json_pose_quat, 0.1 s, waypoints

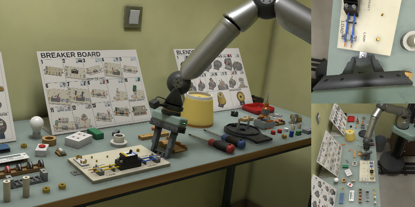R 629 -66 15, 16 21 -96, 81 -59 0, 47. Camera 601 1122 500, 5 -96 -27, -99 -7 9
{"arm": {"position": [0.629, -0.066, 0.015], "rotation": [0.061, -0.883, -0.449, -0.119], "gripper": 0.047}}

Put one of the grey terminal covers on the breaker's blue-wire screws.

{"arm": {"rotation": [0.060, -0.882, -0.453, -0.115], "gripper": 0.041}}
